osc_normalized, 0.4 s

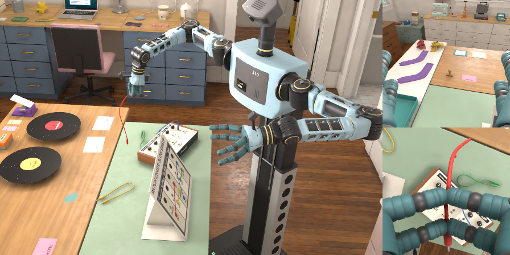R 392 -501 359, 17 -6 -98, -31 -95 0, 0, tips 19 -5 109, 19 6 109, -19 7 109, -19 -6 109. L 545 328 630, 88 -45 -15, -46 -89 0, 112, tips 19 66 131, 19 -66 131, -19 -66 131, -19 66 131. Base. Camera 1234 1140 1374, -49 -68 -54, -82 57 2

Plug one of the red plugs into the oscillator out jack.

[-0.002, -0.001, 0.000, 0.000, 0.000, 0.000, 1.00, 0.000, 0.000, 0.000, 0.000, 0.000, 0.000, 0.000, 0.000, 0.000, 0.000, 0.000, 0.000, -0.003, -0.001, 0.001, 0.000, 0.000, 0.000, -1.00, 0.000, 0.000, 0.000, 0.000, 0.000, 0.000, 0.000, 0.000, 0.000, 0.000, 0.000, 0.000, 0.015, 0.020, -0.134]
